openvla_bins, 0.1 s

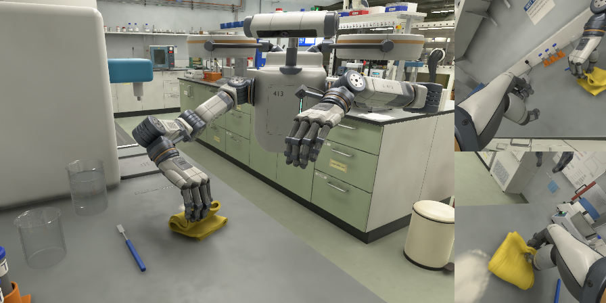R -68 142 706, 11 98 17, 82 0 -58, 2, tips 15 41 122, 21 58 125, 4 57 125, -13 55 122, -28 57 109. L 147 18 634, -27 96 0, 62 17 77, 36, tips 15 -21 124, 21 -72 125, 4 -73 125, -12 -73 122, -28 -75 110. Camera 402, 1 -95 -32

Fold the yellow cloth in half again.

126 123 128 132 128 129 0 128 128 128 128 128 128 128 128 128 128 128 128 128 128 128 128 128 128 128 128 128 96 128 128 128 128 128 128 128 128 128 128 128 128 128 128 128
